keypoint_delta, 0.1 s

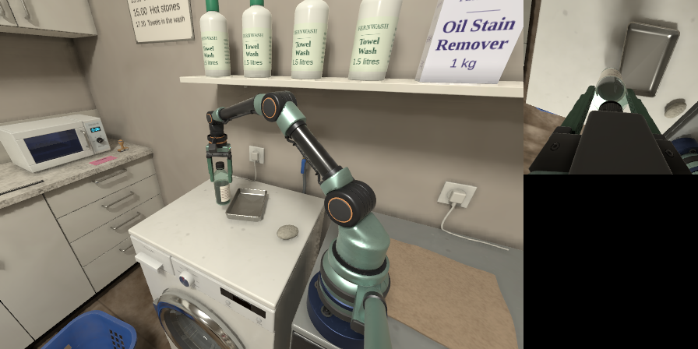R -155 387 730, 0 100 0, 99 0 -11, 59. Camera 537, 0 45 89, 100 0 0

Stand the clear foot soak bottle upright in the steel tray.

R518497510509500501491500499
